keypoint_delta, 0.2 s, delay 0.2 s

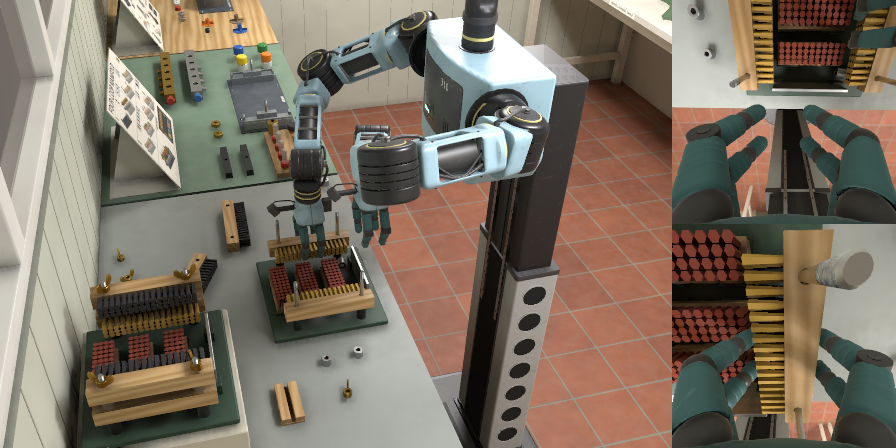R -72 1042 1344, 0 100 0, -23 0 97, 51, tips 19 -32 131, 19 36 131, -19 36 131, -19 -32 131. L 63 924 1231, 0 100 0, -24 0 97, 35, tips 19 26 131, 19 -25 131, -19 -25 131, -19 25 131. Base. Camera 1115, -1 59 81, 100 1 0

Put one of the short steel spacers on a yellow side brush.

R500475500496500515503500486t500523494i500461487m500461487r500534487 L500500500i500500500r500500500 B500500500
